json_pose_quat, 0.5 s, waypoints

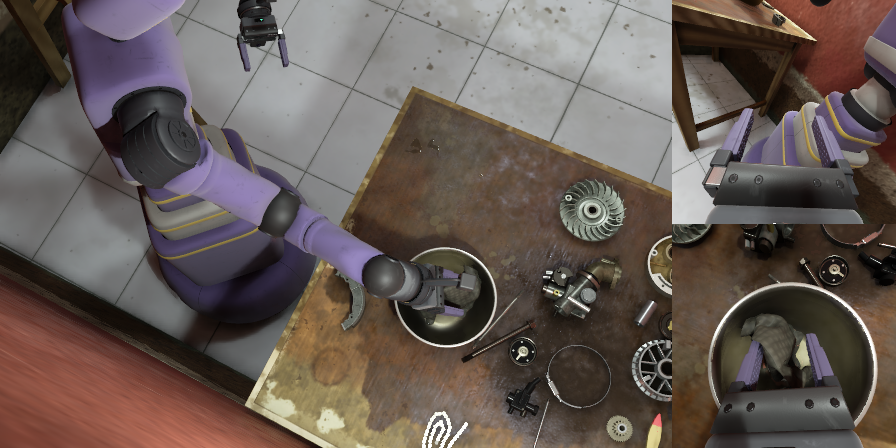R 421 -455 68, 62 -21 -76, -30 -95 2, 49. L 241 124 6, -10 -98 -15, -95 5 30, 68. Camera 260 -677 1312, 1 31 -95, 95 -30 -9
{"right": {"position": [0.421, -0.455, 0.068], "rotation": [0.064, 0.927, -0.139, 0.343], "gripper": 0.049}, "left": {"position": [0.241, 0.124, 0.006], "rotation": [0.544, 0.590, -0.477, 0.358], "gripper": 0.068}}

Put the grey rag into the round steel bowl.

{"right": {"position": [0.404, -0.450, 0.154], "rotation": [0.062, 0.927, -0.141, 0.341], "gripper": 0.068}, "left": {"rotation": [0.544, 0.590, -0.478, 0.358]}}
